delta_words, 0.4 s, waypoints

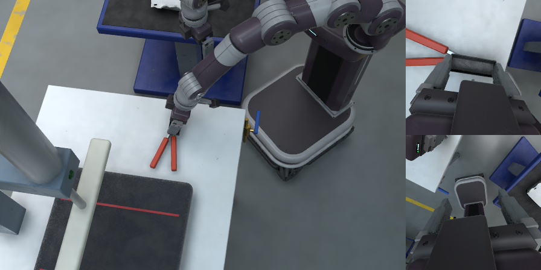R -65 1183 825, 0 100 0, -59 0 81, 94. L -141 1332 661, -31 95 4, 16 1 99, 81. Camera 1375, -4 91 41, 100 4 0

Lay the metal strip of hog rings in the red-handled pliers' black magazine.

R right 0 L down 1 tipaway 0 open 13
